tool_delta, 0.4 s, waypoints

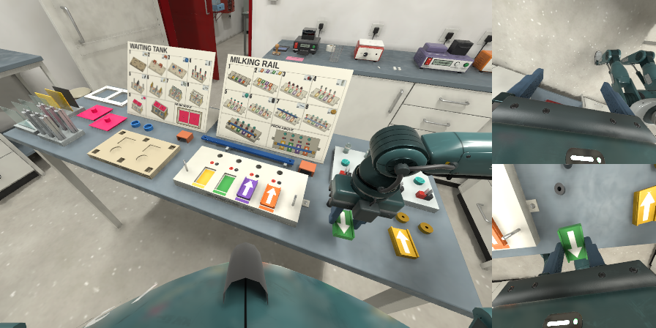R 222 396 213, 0 100 0, 96 0 -27, 39. L -472 269 106, 0 100 0, 98 0 -19, 110. Base. Head 0 45. Camera 475, 0 71 70, 100 0 0

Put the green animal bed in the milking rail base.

R510461470500499453490 L500500500
